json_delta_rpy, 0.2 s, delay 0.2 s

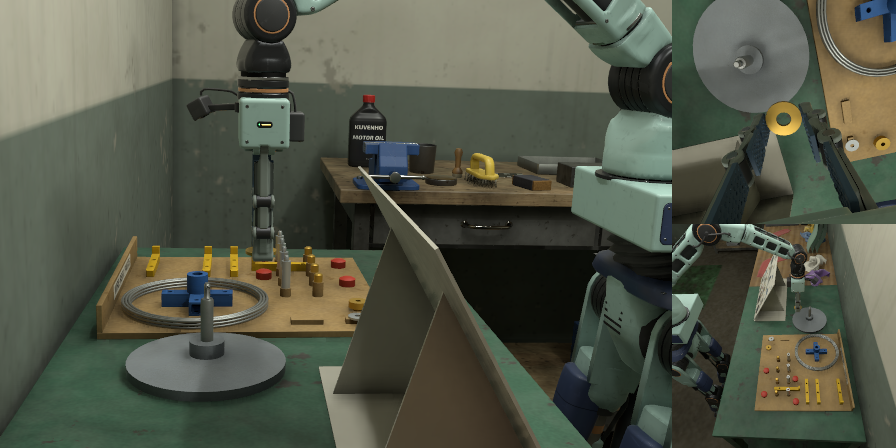R 616 140 1012, -1 0 -100, 2 -100 0, 39. Base. Camera 640 1147 1249, -12 -97 -21, -99 11 4

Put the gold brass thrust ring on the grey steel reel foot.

{"arm": {"position": {"x": 6.8, "y": 10.1, "z": 0.9}, "grip": 0.22}}
